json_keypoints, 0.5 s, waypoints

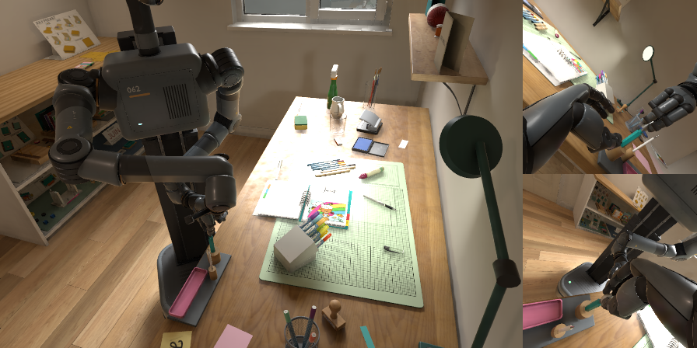R 414 54 148, 0 1 -100, -97 -22 0, 4, tips 17 36 123, 24 58 125, 6 56 124, -13 42 57. L 313 69 90, 100 -10 -1, -10 -100 -1, 40, tips 17 -19 123, 26 -75 125, 6 -75 124, -13 -40 67. Base. Camera 1155 15 863, -78 22 -59, 30 95 -5
{"right": {"points": [413.5, 52.7, 267.6, 425.4, 56.3, 147.6, 401.9, 50.9, 147.6], "thumb": [17.1, 36.1, 122.8], "index": [24.4, 57.6, 124.7], "middle": [5.6, 56.0, 124.1], "ring": [-13.5, 42.1, 56.6]}, "left": {"points": [193.8, 80.2, 90.9, 310.4, 39.0, 90.2, 316.1, 98.4, 90.5], "thumb": [16.9, -18.9, 123.5], "index": [26.1, -75.2, 124.5], "middle": [5.6, -75.1, 124.4], "ring": [-13.1, -39.8, 67.1]}, "base": [0.0, 0.0, 0.000]}

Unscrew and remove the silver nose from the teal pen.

{"right": {"points": [422.0, 47.6, 298.4, 432.2, 49.9, 178.5, 412.4, 47.2, 178.4], "thumb": [20.5, 58.9, 113.7], "index": [23.4, 44.4, 119.6], "middle": [5.6, 46.3, 118.7], "ring": [-13.3, 41.7, 56.8]}, "left": {"points": [193.8, 80.0, 91.4, 311.2, 46.9, 90.6, 315.3, 90.5, 91.1], "thumb": [17.8, -33.1, 121.2], "index": [25.4, -67.6, 123.5], "middle": [5.6, -68.1, 123.0], "ring": [-13.0, -39.9, 67.0]}}
